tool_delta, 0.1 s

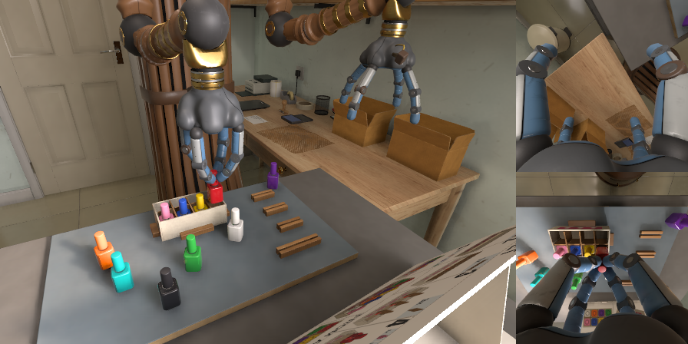R -88 302 536, 0 100 0, 95 0 -30, 11, tips 0 -15 179, 15 0 178, 0 15 179, -15 0 179. L 335 227 793, 0 100 -1, -79 -1 -61, 195, tips 0 110 179, 110 0 179, 0 -110 179, -110 0 179. Camera 445, 1 49 87, 100 -2 0

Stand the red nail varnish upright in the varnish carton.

R501500503500500500489t500509495i486500492m500484491r514500492 L500500500
